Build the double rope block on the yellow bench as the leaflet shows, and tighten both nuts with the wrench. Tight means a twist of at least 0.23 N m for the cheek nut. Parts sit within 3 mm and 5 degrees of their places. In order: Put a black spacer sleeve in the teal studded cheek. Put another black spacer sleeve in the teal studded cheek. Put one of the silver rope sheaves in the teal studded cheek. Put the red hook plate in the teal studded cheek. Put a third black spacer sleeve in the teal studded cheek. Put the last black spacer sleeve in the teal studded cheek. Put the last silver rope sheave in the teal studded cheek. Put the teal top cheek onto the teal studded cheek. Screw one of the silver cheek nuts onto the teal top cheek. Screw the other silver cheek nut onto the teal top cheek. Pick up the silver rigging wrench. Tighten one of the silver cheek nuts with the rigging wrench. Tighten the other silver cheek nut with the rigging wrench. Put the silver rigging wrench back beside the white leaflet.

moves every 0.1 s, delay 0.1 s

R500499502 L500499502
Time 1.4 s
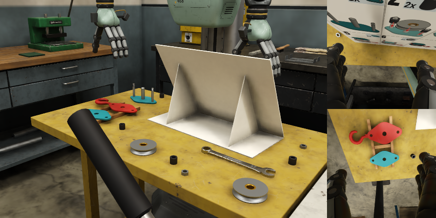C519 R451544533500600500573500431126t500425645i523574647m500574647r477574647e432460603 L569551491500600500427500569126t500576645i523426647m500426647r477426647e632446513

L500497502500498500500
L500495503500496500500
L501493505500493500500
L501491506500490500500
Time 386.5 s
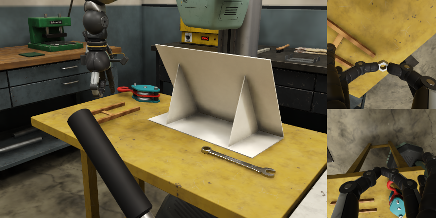C519 R423567614500600500568500573000t500492644i523578645m500503646r477577645e438470681 L447575499500600497494497400012t500518629i523415642m500488630r477418643e512474478

L475495536500491500500
L479494540500488500500
L489496542499486500500e478498533
L498497541499484501500e484494527
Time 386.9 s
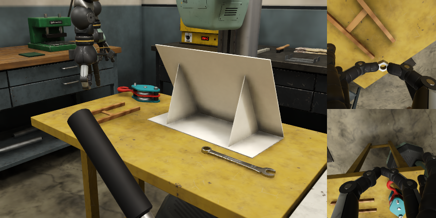C519 R423567614500600500568500573000t500492644i523578645m500503646r477577645e438471681 L435573515501600496508496400012t500518629i523415642m500488630r477418643e500474493

L506498537499484501500e489493520
L513499535499484500500
L516499531500484500500e494498512
L518500530500484500500e495495512
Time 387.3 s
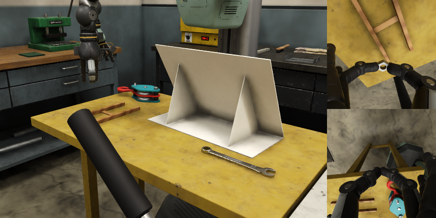C519 R423567614500600500568500573000t500492644i523578645m500503646r477577645e438470681 L436572532502600494533494406012t500518629i523415642m500488630r477418643e495471501

L518500531500483500500
L519500533500483499500e494499514
L520500533500484499500e493495517
L520499533499484499500
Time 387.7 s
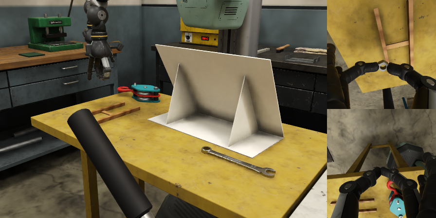C519 R423567614500600500568500573000t500492644i523578645m500503646r477577645e438471681 L443573546504600495555493417012t500518629i523415642m500488630r477418643e493470506

L520500533499483499500e494498517
L520501532500483499500e494498518
L520501533500484499500
L520502534500484499500e494502518
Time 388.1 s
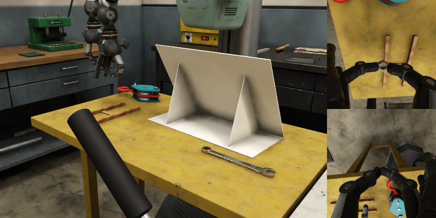C519 R423567614500600500568500573000t500492644i523578645m500503646r477577645e438471681 L452573561506600494574492434012t500518629i523415642m500488630r477418643e490468513

L522503535500483500500e494500521
L523503535500484500500
L523506533500486500500
L521508529500487500500
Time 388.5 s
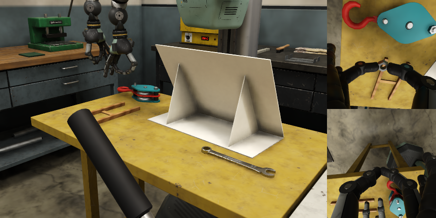C519 R423567614500600500568500573000t500492644i523578645m500503646r477577645e438470681 L461574576508600496588491454012t500518629i523415642m500488630r477418643e487470521

L517508523501490500500
L513508518501492500500e498509512
L509508511500495500500
L505508505500498500500
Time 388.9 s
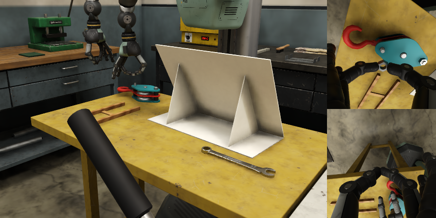C519 R423567614500600500568500573000t500492644i523578645m500503646r477577645e438471681 L468578587509600498595491469012t500518629i523415642m500488630r477418643e486475527

L502504501
L502502500
hold
hold
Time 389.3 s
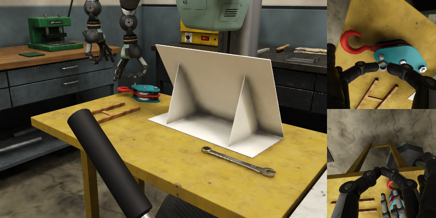C519 R423567614500600500568500573000t500492644i523578645m500503646r477577645e438472681 L469581588509600498595491471012t500518629i523415642m500488630r477418643e486477528

hold
hold
L502499499
L502499498
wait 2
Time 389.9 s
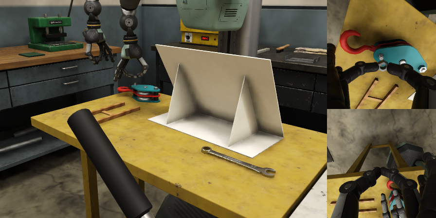C519 R423567614500600500568500573000t500492644i523578645m500503646r477577645e438472681 L469581588509600498595491471012t500518629i523415642m500488630r477418643e486477528

hold
L501501499
L501502499
L501504499
L501506500
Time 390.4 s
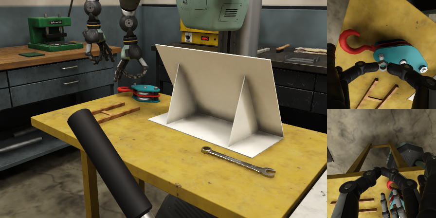C519 R423567614500600500568500573000t500492644i523578645m500503646r477577645e438472681 L469582588509600498595491471012t500518629i523415642m500488630r477418643e486477528

L501506500499500501500
L501506499i500499499m500504499
L501505499
L501503499
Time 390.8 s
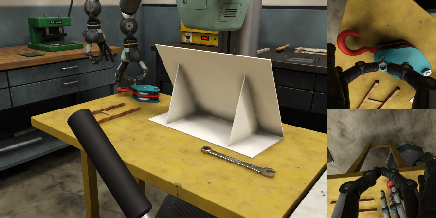C519 R423567614500600500568500573000t500492644i523578645m500503646r477577645e438472681 L468585588508600497595491471012t500518629i523415642m500488631r477418643e485479529

L501502500t500497498i500502501
L501502500t500496498m500506498
hold
Li500502501
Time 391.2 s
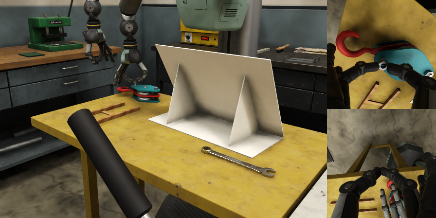C519 R423567614500600500568500573000t500492644i523578645m500503646r477577645e438472681 L468586588508600497595491471011t500518628i523416642m500489631r477418643e485480529

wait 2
L502499499499500499500
L502500499499500498500
hold
L502501499
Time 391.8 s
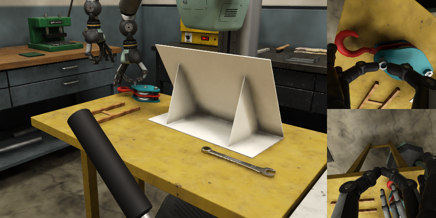C519 R423567614500600500568500573000t500492644i523578645m500503646r477577645e438472681 L468586588510599496595489471011t500518628i523417643m500489631r477418643e485480530

L501501499
L501501500
L501501500
L501501499
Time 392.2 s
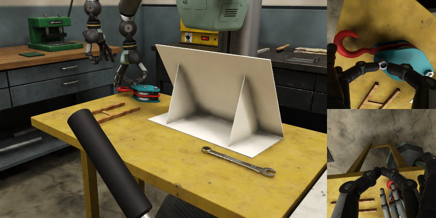C519 R423567614500600500568500573000t500492644i523578645m500503646r477577645e438472681 L468587588510599496595489471011t500518628i523417643m500489631r477418643e485481530

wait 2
L501501499
hold
L501501499500503500500
L502501499500508500500
